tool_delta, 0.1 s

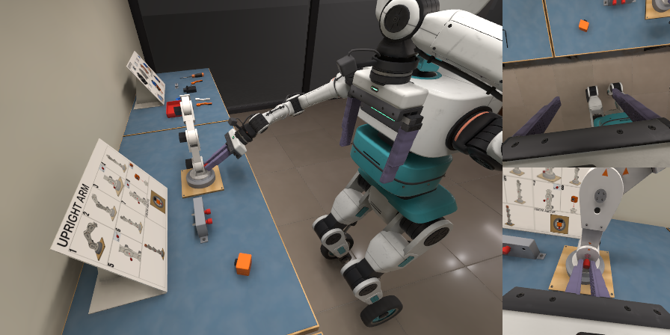R -190 583 767, -79 58 -21, -25 0 97, 16. L 233 313 427, 0 100 0, -29 0 96, 128. Base. Camera 654, -2 62 79, 100 3 0

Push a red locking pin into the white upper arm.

R504501504500501500484 B500500500
